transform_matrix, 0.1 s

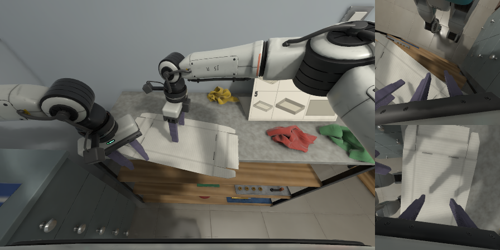R 481 37 941, 0 0 -100, 97 -24 0, 80. L 341 164 956, 4 -16 -99, -52 84 -16, 43. Base. Head 0 49. Camera 148 0 1353, 66 0 -75, 0 -100 0
right matrix: 0.239 0.971 -0.001 0.481 0.971 -0.239 0.000 0.037 0.000 -0.001 -1.000 0.941; gripper: 0.080
left matrix: -0.850 -0.524 0.043 0.341 -0.524 0.836 -0.162 0.164 0.049 -0.161 -0.986 0.956; gripper: 0.043
base: 0.000 0.000 0.000
head: 0.000 0.848

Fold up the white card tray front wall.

right matrix: 0.239 0.971 0.002 0.487 0.971 -0.239 0.002 0.042 0.002 0.002 -1.000 0.938
left matrix: -0.791 -0.608 0.063 0.342 -0.606 0.765 -0.216 0.164 0.083 -0.209 -0.974 0.955; gripper: 0.038
head: 0.003 0.847
